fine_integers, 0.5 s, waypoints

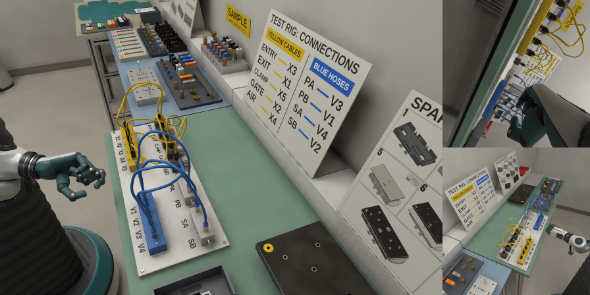R 195 -450 936, 1 -98 -19, 100 1 0, 9, tips 17 30 107, 17 64 108, 6 43 74, -10 40 66, -21 39 60. Base. Camera 50 -1008 1480, 56 53 -64, 69 -72 0
19539,-45012,93650,13419,13538,-11062,925,1738,2966,10672,1749,6439,10812,634,4343,7409,-987,3980,6579,-2120,3886,5964,0,0,0

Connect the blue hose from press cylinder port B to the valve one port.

19700,-45129,93592,13407,13553,-11067,905,1669,2993,10642,1712,6421,10830,626,4311,7395,-990,3985,6595,-2093,3886,5965,-6548,2902,20
